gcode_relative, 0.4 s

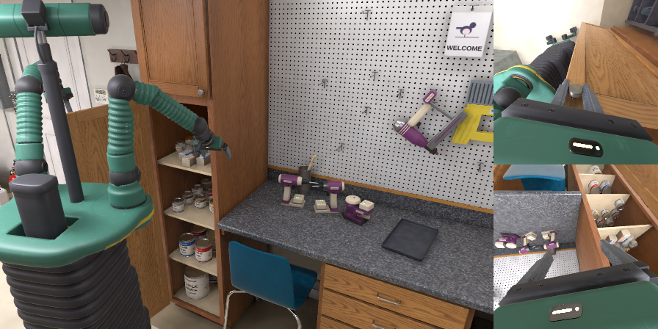R 431 -435 1389, 70 -4 -72, 6 100 0, 110. L 426 285 1522, -18 -33 -93, 88 -48 0, 31. Base. Camera -1032 -892 1989, 90 20 -39, 21 -98 -2

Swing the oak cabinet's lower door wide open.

T2 G91 G1 X-0.4 Y0.1 Z0.0 A0.0 B-0.4 C-0.3 S57.5
